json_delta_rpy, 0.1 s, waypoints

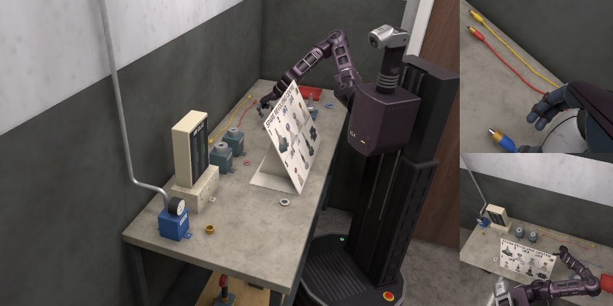R 284 -452 62, 3 10 -99, 78 -62 -4, 26, tips 12 20 104, 20 58 105, 5 58 105, -9 34 55, -18 33 50. Base. Camera 969 986 878, -28 -79 -54, -94 33 1

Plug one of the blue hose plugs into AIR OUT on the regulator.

{"arm": {"position": {"x": -0.4, "y": -0.7, "z": -1.5}, "rotation": {"roll": -0.3, "pitch": -0.1, "yaw": 0.3}, "thumb": {"thumb_x": 0.1, "thumb_y": -0.3, "thumb_z": 0.1}, "index": {"index_x": 0.1, "index_y": 0.2, "index_z": 0.0}, "middle": {"middle_x": 0.0, "middle_y": 0.1, "middle_z": 0.1}, "ring": {"ring_x": 0.0, "ring_y": 0.0, "ring_z": 0.1}, "little": {"little_x": 0.3, "little_y": 0.0, "little_z": 0.1}}, "base": {"forward": 0.1, "left": 0.0, "turn_left": 0.0}}
